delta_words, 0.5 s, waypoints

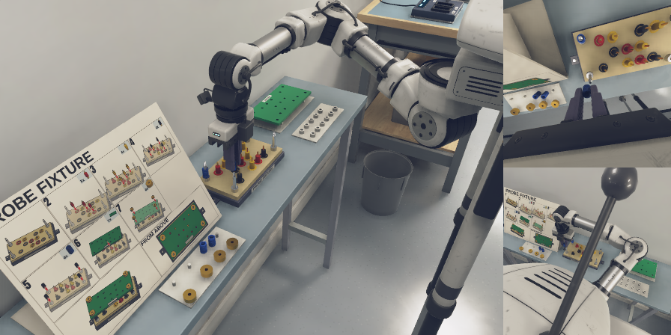R -49 591 780, -1 100 0, 51 1 86, 15. Base. Camera 710, -1 61 79, 100 1 0

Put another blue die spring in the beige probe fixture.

R right 2 down 10 away 8 tipaway 0 close 15 B500500500
